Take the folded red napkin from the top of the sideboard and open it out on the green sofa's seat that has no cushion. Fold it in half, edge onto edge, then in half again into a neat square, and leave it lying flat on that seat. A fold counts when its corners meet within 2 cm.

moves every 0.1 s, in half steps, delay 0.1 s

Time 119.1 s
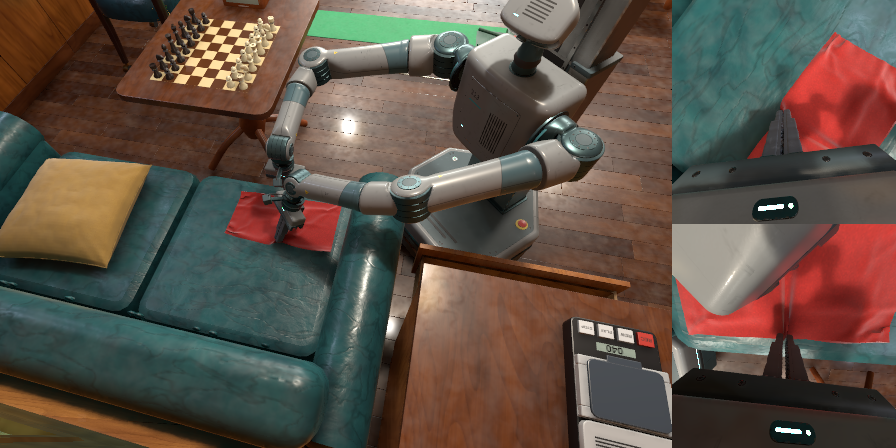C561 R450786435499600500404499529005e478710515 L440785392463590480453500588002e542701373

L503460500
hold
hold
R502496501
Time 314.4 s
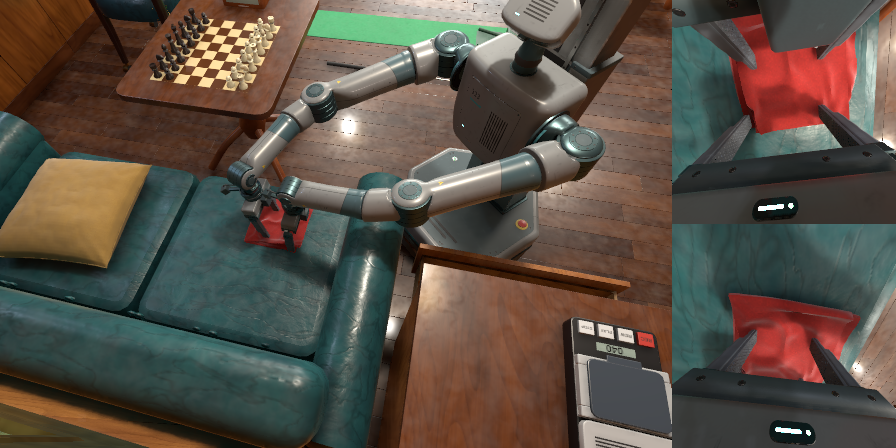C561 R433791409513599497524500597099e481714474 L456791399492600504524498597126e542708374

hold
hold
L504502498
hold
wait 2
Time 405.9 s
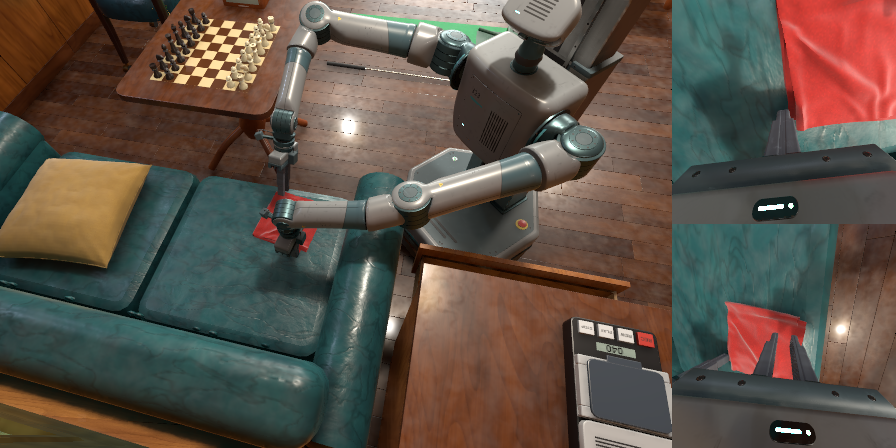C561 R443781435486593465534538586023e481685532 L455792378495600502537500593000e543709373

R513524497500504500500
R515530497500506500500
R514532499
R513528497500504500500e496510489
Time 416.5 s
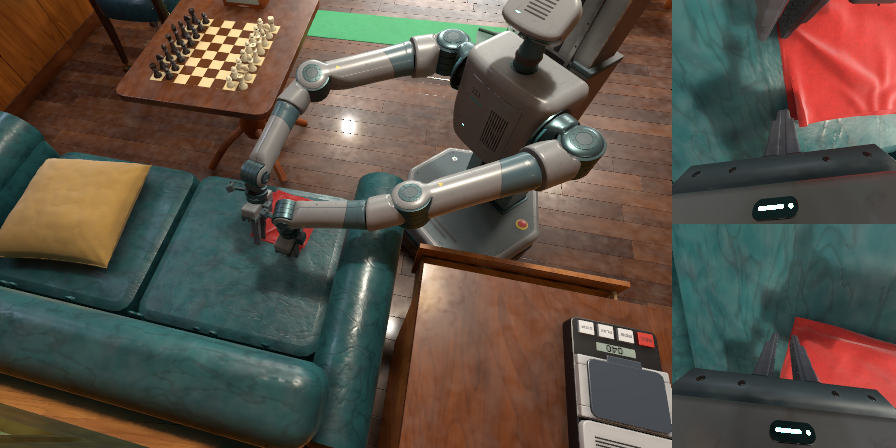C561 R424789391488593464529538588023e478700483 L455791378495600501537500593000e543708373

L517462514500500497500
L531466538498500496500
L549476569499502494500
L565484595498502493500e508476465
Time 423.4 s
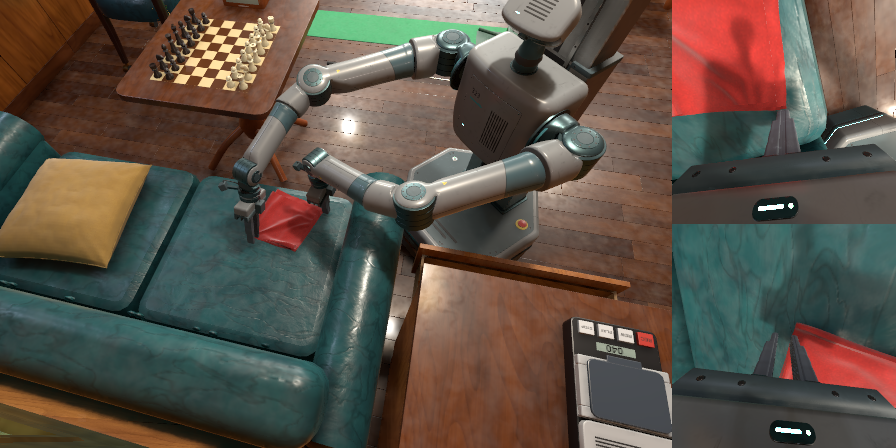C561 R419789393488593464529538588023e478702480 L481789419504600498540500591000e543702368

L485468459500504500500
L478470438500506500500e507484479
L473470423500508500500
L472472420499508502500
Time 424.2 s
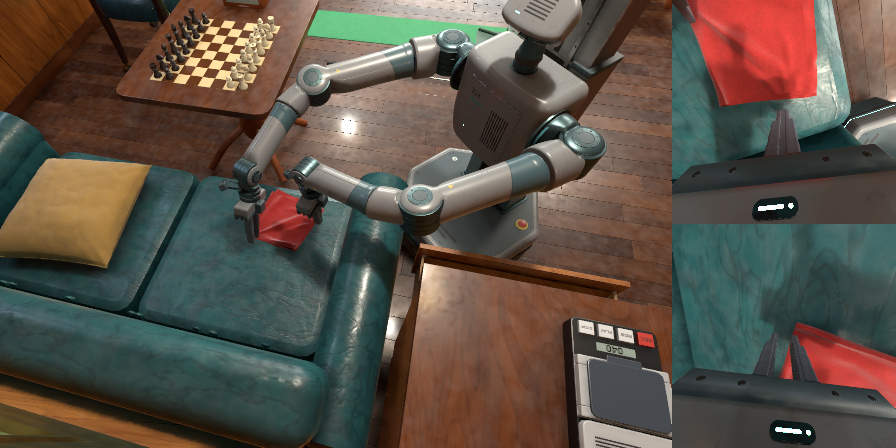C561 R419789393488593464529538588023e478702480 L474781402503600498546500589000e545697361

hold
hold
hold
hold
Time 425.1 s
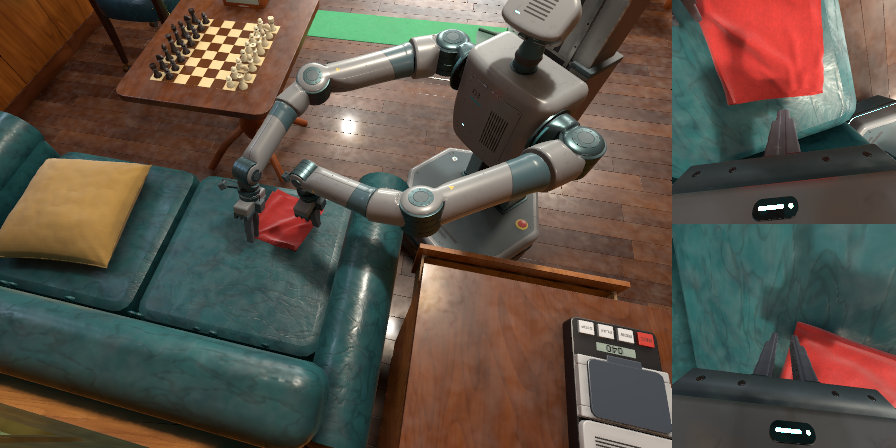C561 R419786393488593465529537588037e478700481 L474781401503600498546500589000e545697361

R504470529516506493521
R505480548525512489500
R506486562534516487521
R508490572540520483500
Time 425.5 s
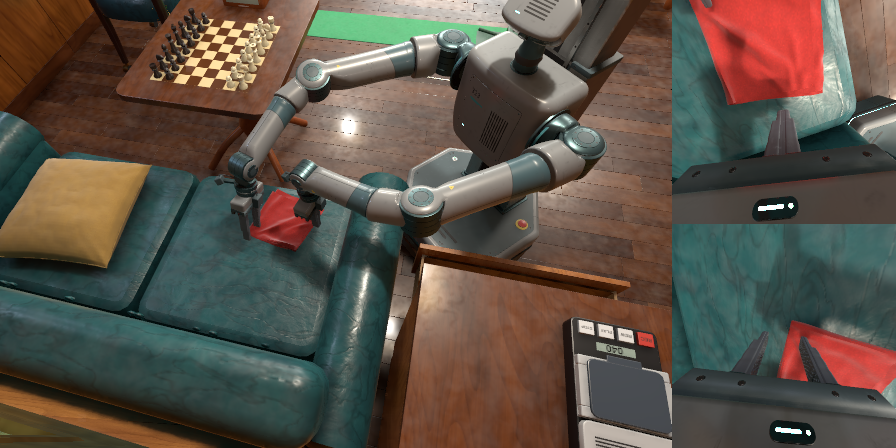C561 R419783399491597475535526590079e479697479 L474781401503600498546500589000e545697361

R510492573541520485511e518494432 Le497504503
R509492564536518485500
R508492550530514489500
R506492534
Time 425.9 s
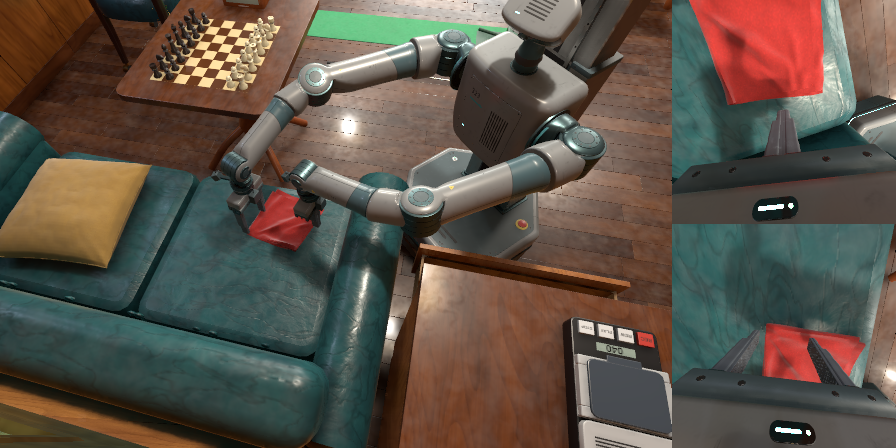C561 R420782409498600495545505589090e481695471 L474781401503600498546500589000e545697361

hold
hold
hold
hold
hold
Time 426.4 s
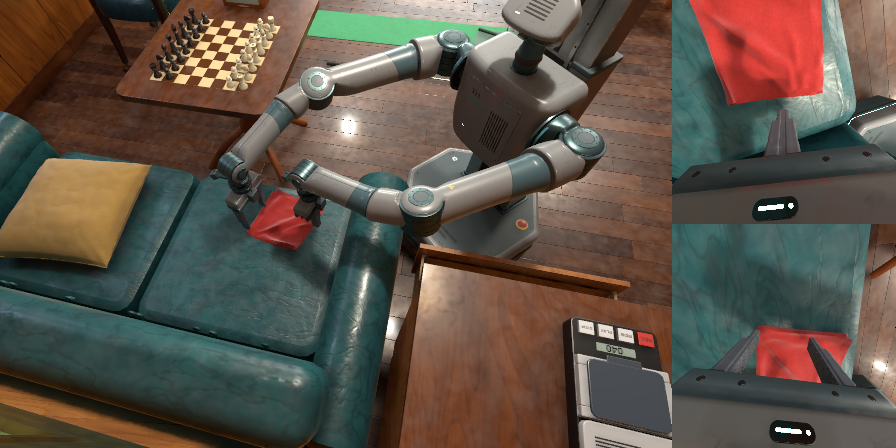C561 R420782411500600500547500588090e481696469 L474781401503600498546500589000e545697361

hold
R502504501500498500500
R500512503500496500500
R497524503500494500500
R495530506502492501500
R496530505
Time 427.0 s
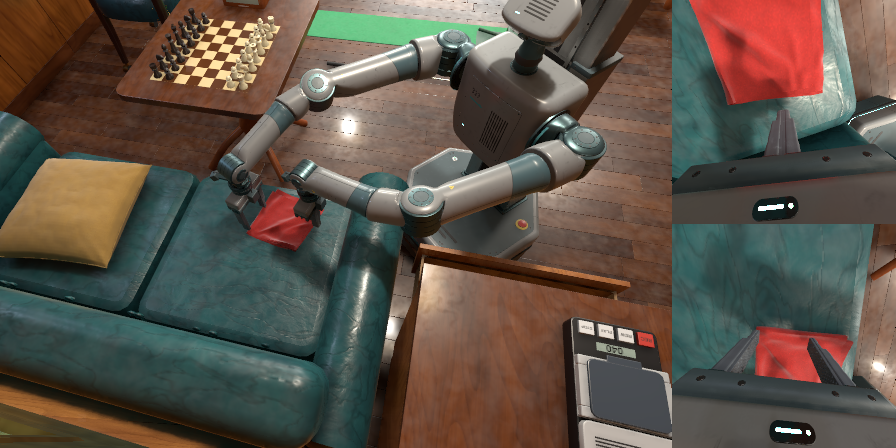C561 R420784411500600500545500589090e482699467 L474781401503600498546500589000e545697361

R499526504502494501500
R502520501
R502516501
R503516500
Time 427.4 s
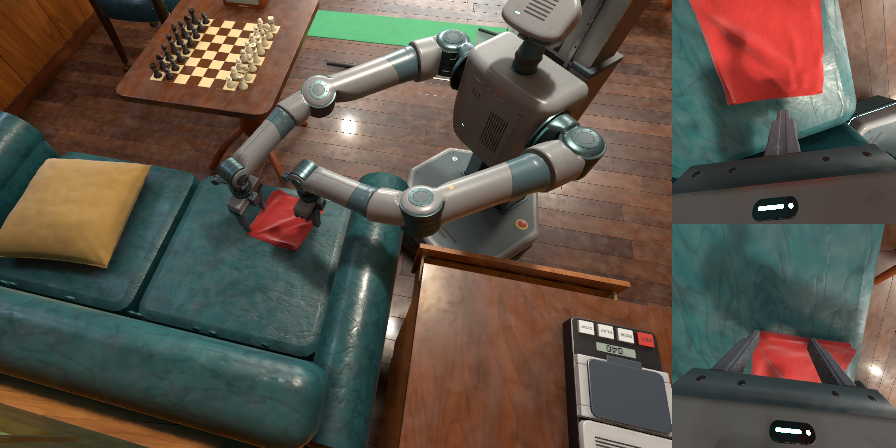C561 R419789412500600500542500591090e482702466 L474781401503600498546500589000e545697361

R503516500
R504512501
R503510503
hold
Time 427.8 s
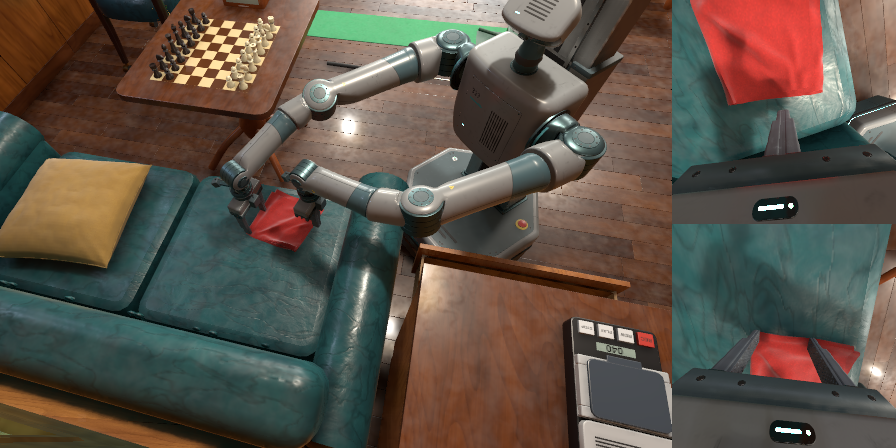C561 R419791412500600500542500591090e483704465 L474781401503600498546500589000e545697361

hold
hold
R503496503
R505486504500500500503
R508474506500500500503
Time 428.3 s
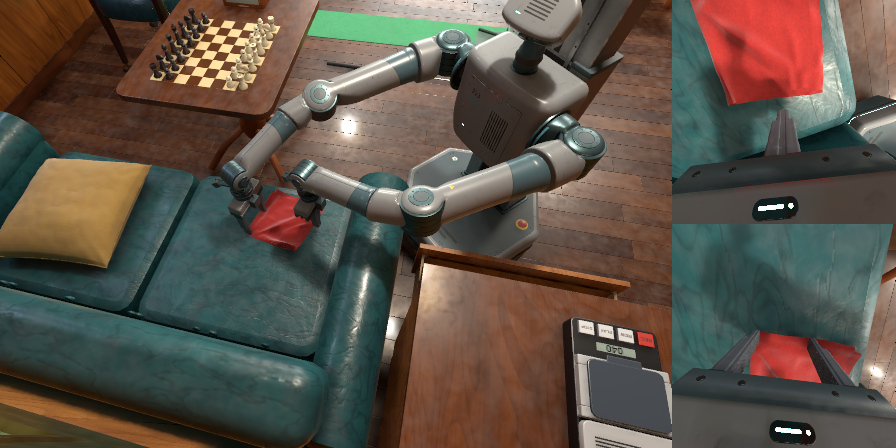C561 R419791412500600500542500591092e483704465 L474781401503600498546500589000e545697361

R510464513500500500512
R517466532e481460554
R528476554500500500511
R534488569
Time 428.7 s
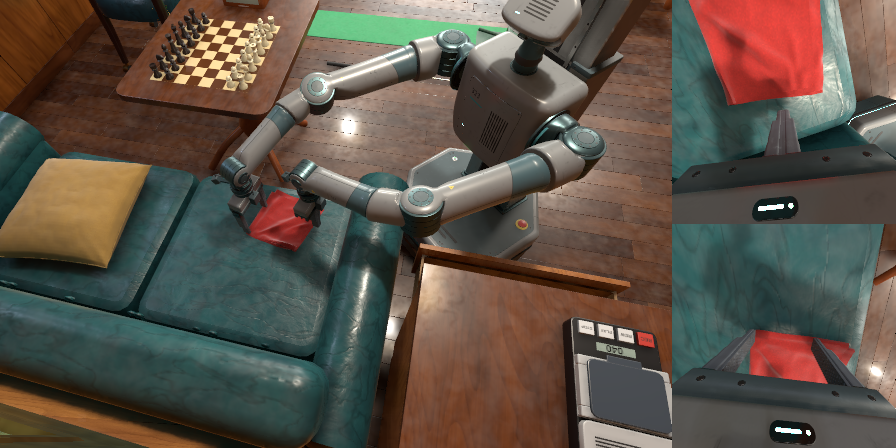C561 R420787416499600500542500591116e480697474 L474781401503600498546500589000e545697361

R538496570
R529504553
R519510531
R510514513
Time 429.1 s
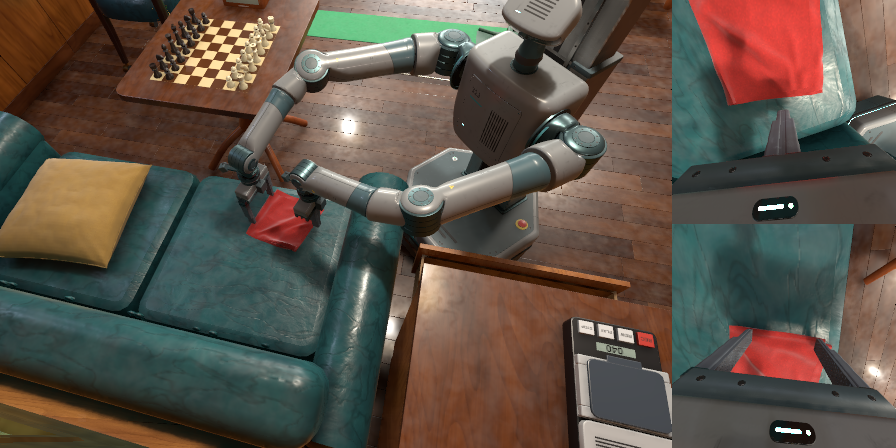C561 R425787424499600500542501591116e477693488 L474781401503600498546500589000e545697361

R505518504
R503518503
R502516501
R503514500
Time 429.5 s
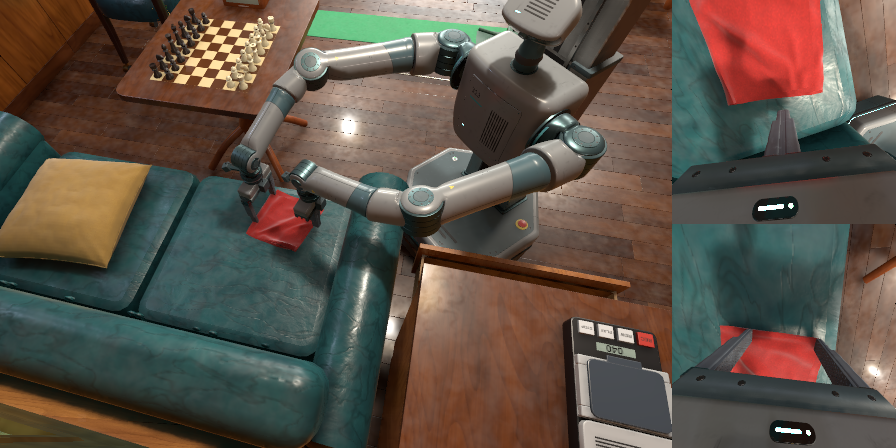C561 R425790425500600500542500591116e477695488 L474781401503600498546500589000e545697361

R503510500
R503506500
hold
hold
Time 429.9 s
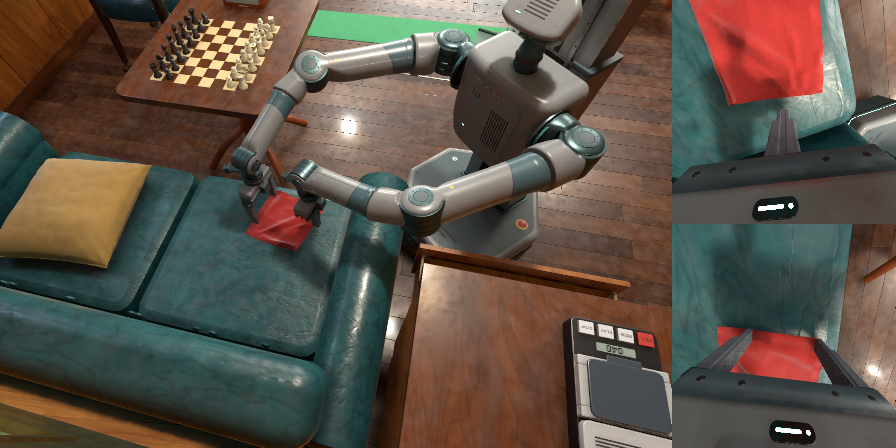C561 R425792425500600500542500591116e477696488 L474781401503600498546500589000e545697361

L502504501
L500508503
L499516507
L497520510500502500500
L497524513
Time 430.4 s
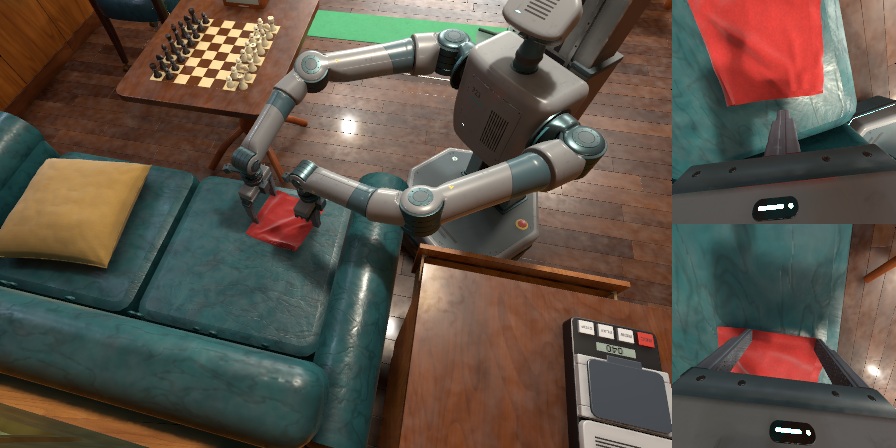C561 R425792425500600500542500591116e477696488 L474782401503600498546500589000e545699363

L497526516
L497528516
L497528513498502499500
L497522510
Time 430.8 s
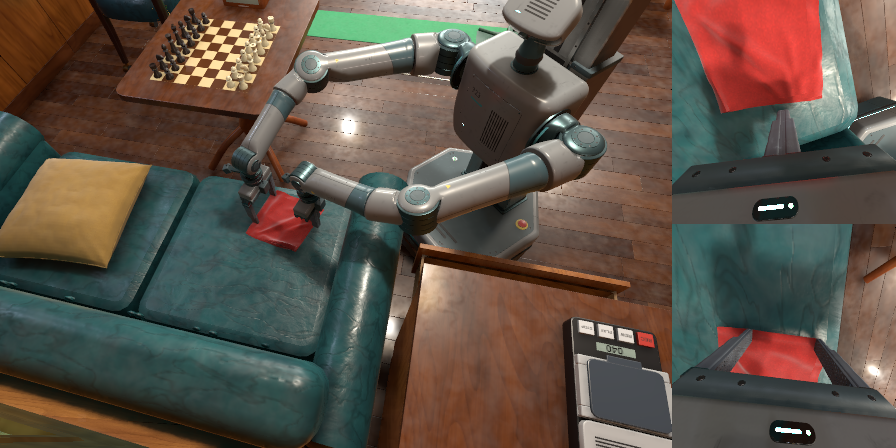C561 R425792425500600500542500591116e477696488 L473787404503600498547500588000e544702366

L498518509
hold
hold
hold
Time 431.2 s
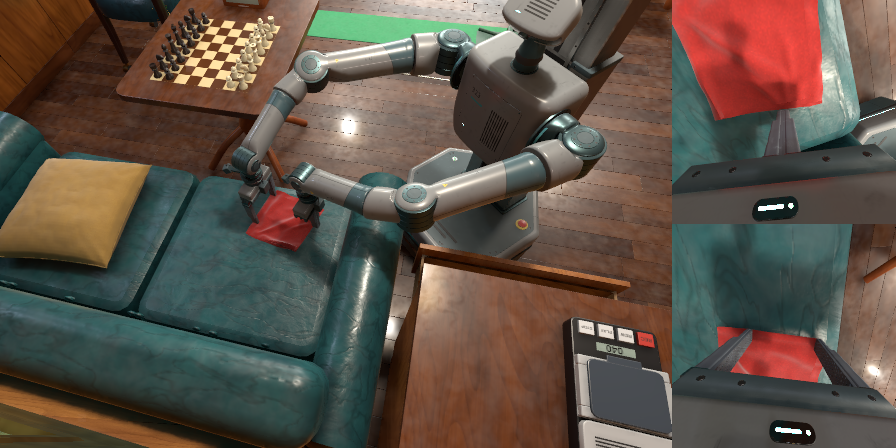C561 R425792425500600500542500591116e477696488 L473790405504600497548500588000e543704368

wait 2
L502500501
L503502500
L503504500
L501506498
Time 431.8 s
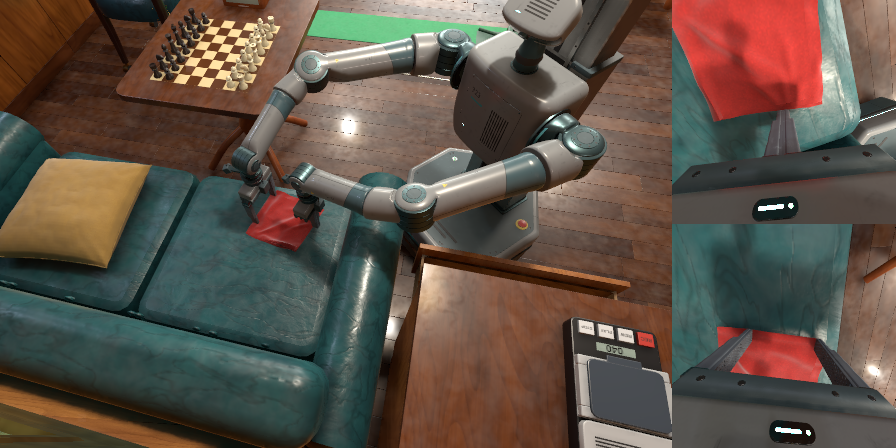C561 R425792425500600500542500591116e477696488 L473790405504600497548500588000e544704368

L501506498
hold
L502504501
hold
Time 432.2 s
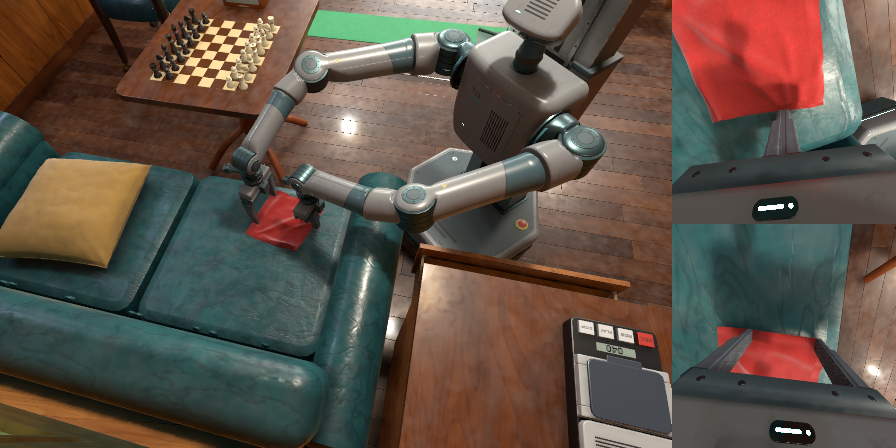C561 R425792425500600500542500591116e477696488 L473792405504600497548500588000e544705368

hold
L503500500
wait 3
L501500498
L500500497
L499500494
L498500493
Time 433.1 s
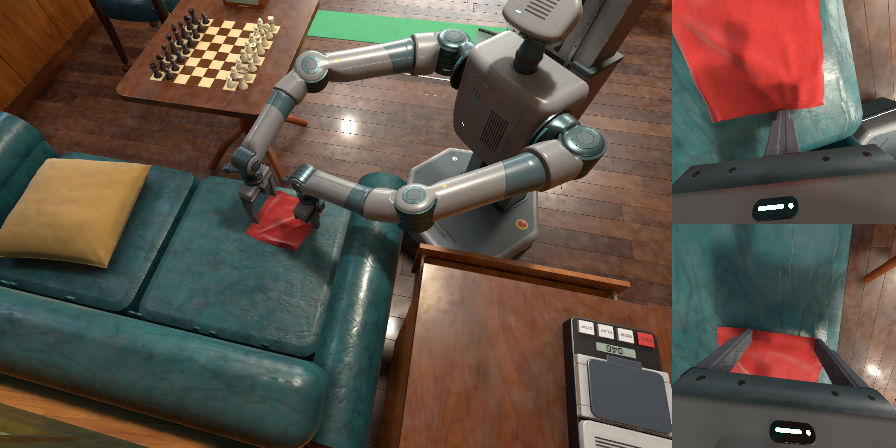C561 R425792425500600500542500591116e477696488 L472792405504600498548500588000e544705368

L498500493
L498500493
L498500493
L498500490
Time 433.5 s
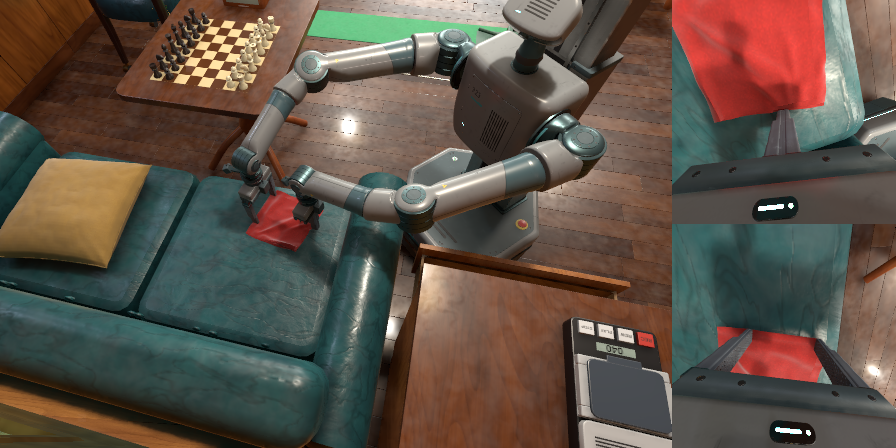C561 R425792425500600500542500591116e477696488 L472792404504600498548500588000e544705368

hold
hold
L501500496
hold
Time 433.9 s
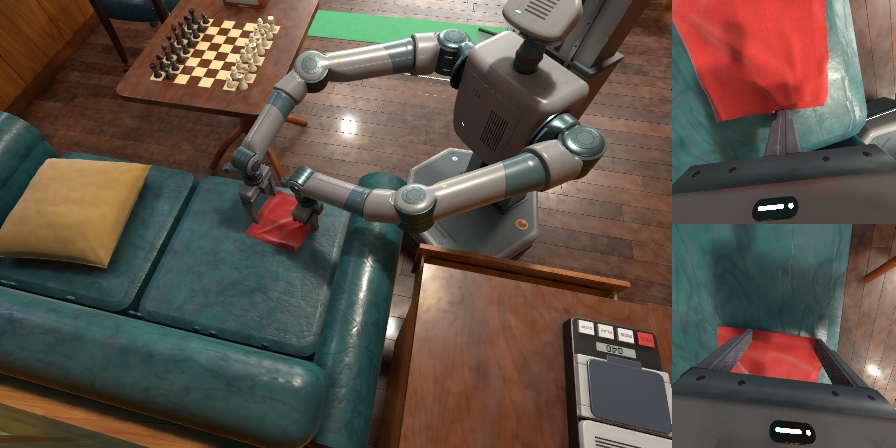C561 R425792425500600500542500591116e477696488 L471792403504600498548500588000e544705368

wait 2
L501496498
L501492498
L501484498
L504478498
L503474497
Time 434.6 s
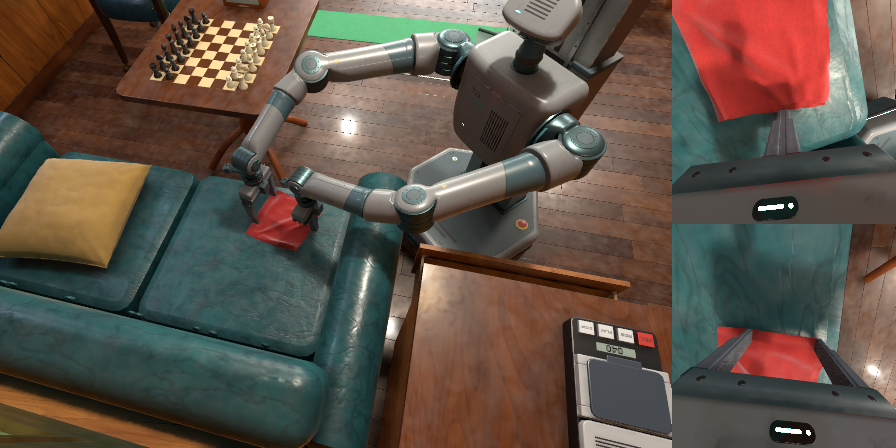C561 R425792425500600500542500591116e477696488 L471790403504600498548500588000e544704368

L501472493e500484497
Re498502490 L490470481502500501500e503482497
L477468465502500504500
L464466450503500505500
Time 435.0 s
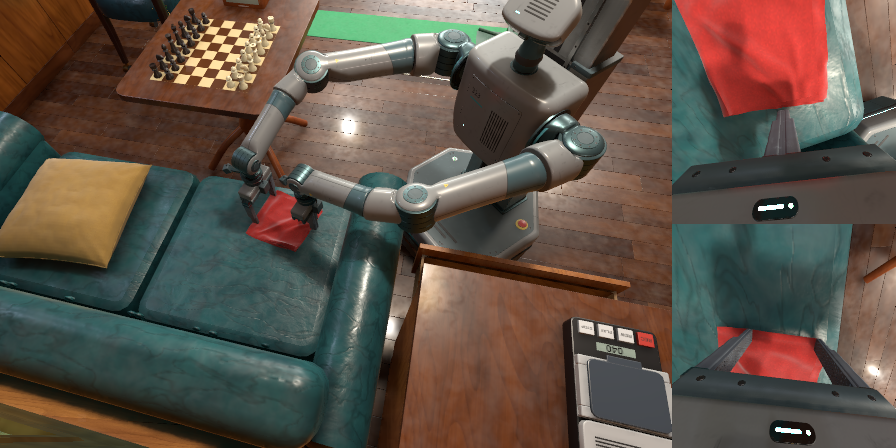C561 R425791425500600500542500591116e477695487 L471786401503600498548500588000e544701366

L456466440503500505500
L454472436503500505500
L454480439502500507500
L455492442502500507500
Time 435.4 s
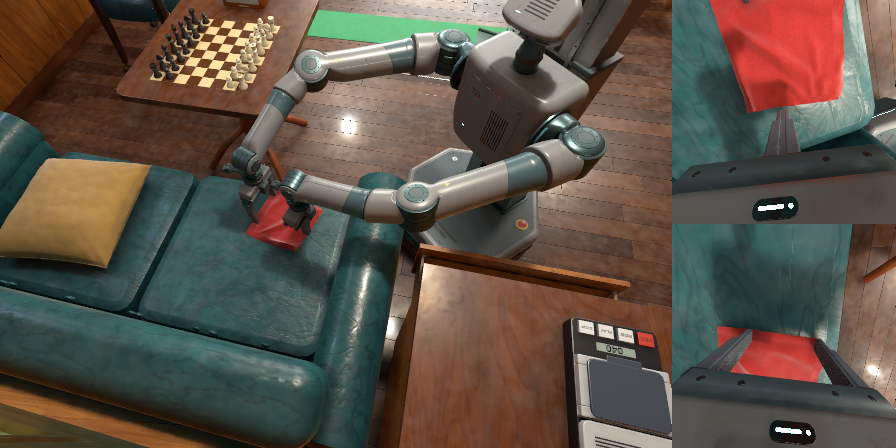C561 R425792426500600500542500591116e477695487 L463781391501600500548500588000e543701367

L456500446502500507500
L463508454
L472512464501500506500
L485516477
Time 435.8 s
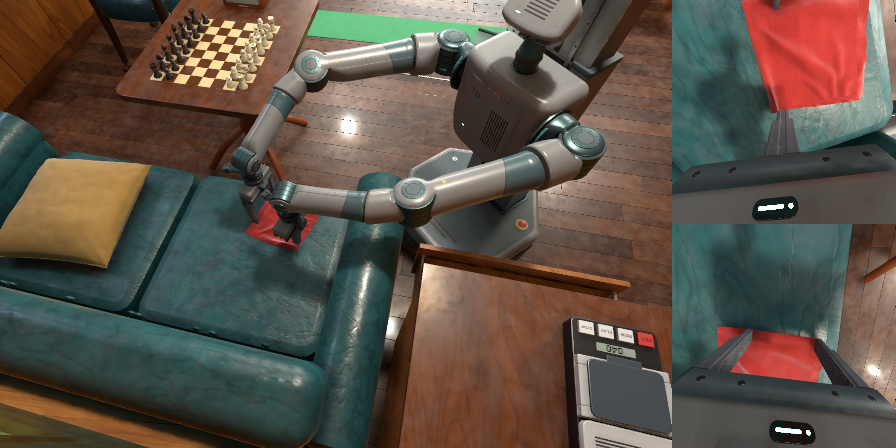C561 R425792426500600500542500591116e477695487 L456782383498600502548500588000e542704374

L493518486
L499522494
L503524500
L503522500500500500500
